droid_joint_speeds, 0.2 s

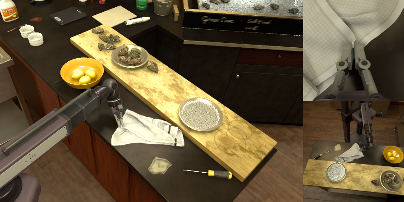R joints 36 66 75 -33 -104 -70, 449 -424 -23, -51 -29 -81, -49 87 0, 2. Torso joints 635. Camera -454 -525 1093, 69 -3 -72, 2 -100 6

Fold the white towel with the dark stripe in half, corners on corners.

[-0.03, 0.001, 0.001, -0.15, -0.07, -0.04, 0.94, 0.006]
